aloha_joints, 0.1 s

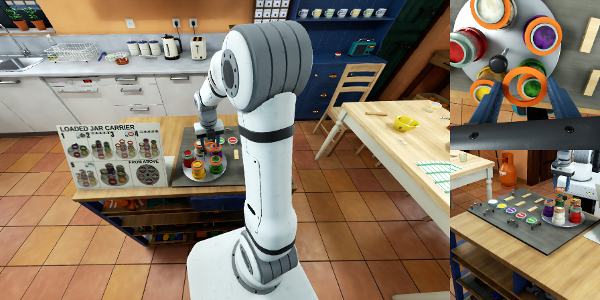R joints -5 16 115 0 49 6, 508 39 166, 0 -1 -100, -1 -100 1, 55. Torso joints 555. Camera 0 127 686, 65 -20 -73, -29 -96 0
[-0.089, 0.271, 2.005, -0.008, 0.864, 0.107, 0.50, 0.555]

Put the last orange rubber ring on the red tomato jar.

[-0.192, 0.317, 1.903, 0.001, 0.919, 0.204, 0.48, 0.555]
